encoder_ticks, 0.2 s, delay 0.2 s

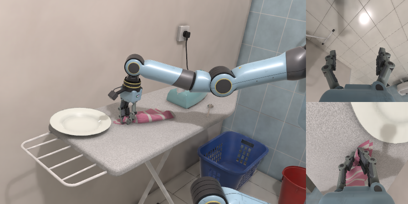R joints 64 6 38 2 -98 128, 668 -308 889, 3 -2 -100, 74 -67 3, 4. L joints 25 0 87 0 -109 0, 501 241 777, 0 0 -100, 0 100 0, 104. Torso joints 433. Camera 705 738 1426, -11 -91 -39, -99 7 12
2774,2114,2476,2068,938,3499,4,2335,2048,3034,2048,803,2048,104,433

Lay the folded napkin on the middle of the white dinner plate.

2780,2119,2514,2079,906,3524,0,2335,2048,3034,2048,803,2048,104,433
